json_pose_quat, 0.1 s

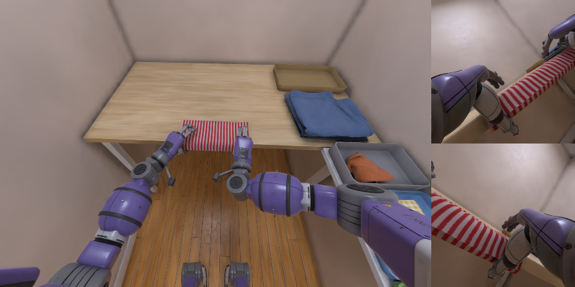R 540 -105 793, 75 -16 -64, 63 -13 77, 92, tips 15 -6 124, 24 100 126, 6 100 125, -10 41 66. L 547 112 794, 66 -38 -64, -55 32 -77, 92, tips 15 7 124, 24 -100 125, 7 -100 126, -10 -40 66. Base. Head 0 54. Camera 155 0 1314, 58 0 -81, 0 -100 0
{"right": {"position": [0.540, -0.105, 0.793], "rotation": [0.328, 0.704, 0.571, 0.267], "gripper": 0.092, "thumb": [0.015, -0.006, 0.124], "index": [0.024, 0.100, 0.126], "middle": [0.006, 0.100, 0.125], "ring": [-0.010, 0.041, 0.066]}, "left": {"position": [0.547, 0.112, 0.794], "rotation": [0.212, -0.452, 0.786, -0.366], "gripper": 0.092, "thumb": [0.015, 0.007, 0.124], "index": [0.024, -0.100, 0.125], "middle": [0.007, -0.100, 0.126], "ring": [-0.010, -0.040, 0.066]}, "base": [0.000, 0.000, 0.000], "head": [-0.001, 0.948]}

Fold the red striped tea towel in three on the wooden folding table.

{"right": {"position": [0.539, -0.105, 0.792], "rotation": [0.336, 0.700, 0.569, 0.270], "gripper": 0.087, "thumb": [0.015, -0.002, 0.124], "index": [0.024, 0.098, 0.126], "middle": [0.006, 0.097, 0.125], "ring": [-0.010, 0.040, 0.065]}, "left": {"position": [0.546, 0.112, 0.793], "rotation": [0.217, -0.449, 0.782, -0.373], "gripper": 0.087, "thumb": [0.015, 0.003, 0.124], "index": [0.024, -0.095, 0.125], "middle": [0.007, -0.098, 0.125], "ring": [-0.010, -0.039, 0.066]}, "head": [-0.001, 0.947]}
